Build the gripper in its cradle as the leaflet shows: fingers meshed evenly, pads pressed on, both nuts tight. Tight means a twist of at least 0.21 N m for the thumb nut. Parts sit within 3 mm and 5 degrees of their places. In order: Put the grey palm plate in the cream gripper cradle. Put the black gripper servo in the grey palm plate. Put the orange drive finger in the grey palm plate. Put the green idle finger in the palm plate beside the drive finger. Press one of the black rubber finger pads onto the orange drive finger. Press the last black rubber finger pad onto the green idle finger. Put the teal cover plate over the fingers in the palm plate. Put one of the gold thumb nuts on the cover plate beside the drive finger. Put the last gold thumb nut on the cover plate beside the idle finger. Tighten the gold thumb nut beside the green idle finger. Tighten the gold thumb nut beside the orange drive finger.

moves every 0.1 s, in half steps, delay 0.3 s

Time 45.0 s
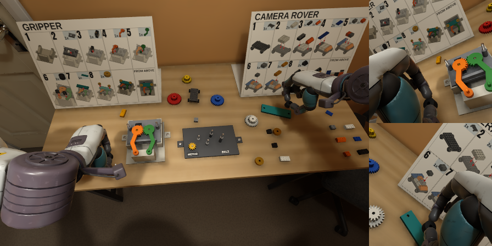C561 R592625342500600502478498598005t525538633i528572635m509555579e605566202 L447623293500600501530501405006t525463633i527428636m509445579e344548271

R376478453499474503500 L508530504
R376478453497474503500e499496503 L498522501
R376480453497476503500
R377482455498476501500
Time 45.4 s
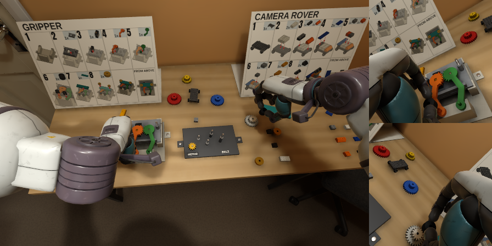C561 R562620330501600501460499592005t525538633i528572635m509555579e606565198 L463626300499600501525501403006t524463633i527428636m509445579e356550276

R382482457498478501500
R396484461497480503500
R414486466497482503500
R435490474499486503500e493494517 Lt500495498i501507495
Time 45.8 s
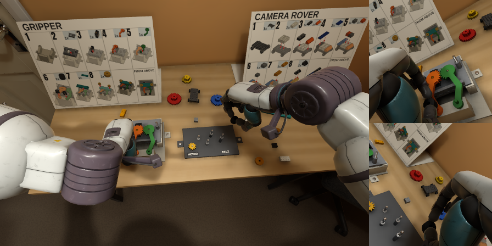C561 R540616321500600501446499584005t525538633i528572635m509555579e606563199 L462628301499600502525502403006t524463633i527428636m509445579e356552276

R455492483499492503500e495498512 Lt500497499i501505496
R476498491498496501500
Li501505497m500500501
hold
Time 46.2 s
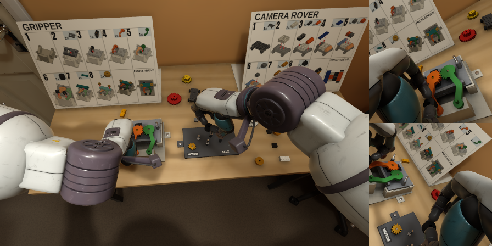C561 R518612312501600500434500575005t525538633i528572635m509555579e604559203 L462628301500600502525502403006t524463633i527428636m509445579e356552276

R501500502501500502500
hold
R500500500
hold
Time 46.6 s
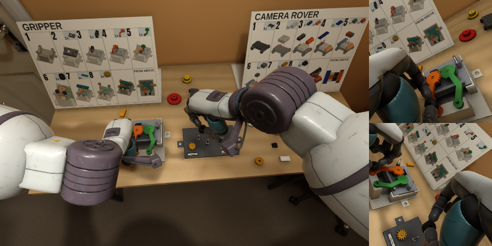C561 R515612311501600500433501574005t525538633i528572635m509555579e603559204 L462628301500600502525502403007t524463634i527428635m509445579e356552276

L500500500496500499500
L500500500490500501500
L501502502484500501500
L501502502482500502500
L499502504484500501500
